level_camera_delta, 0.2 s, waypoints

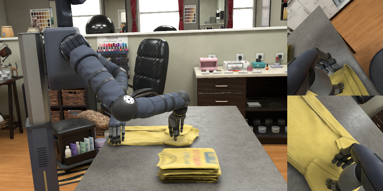R 119 514 1351, 0 100 -3, -12 4 99, 38, tips 15 21 124, 21 73 126, 4 74 125, -12 74 122, -28 76 109. L -155 517 1350, 1 100 5, 14 -5 99, 36, tips 15 -21 124, 21 -72 125, 4 -72 125, -12 -73 122, -28 -75 109. Base. Camera 543, -1 23 97, 100 4 0

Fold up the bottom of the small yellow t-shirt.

R500505502500500500501t500500500i500500500m500500500r500500500l500500500 L499507499500500500499t500500500i500500500m500501500r500500500l500500500 B500500500
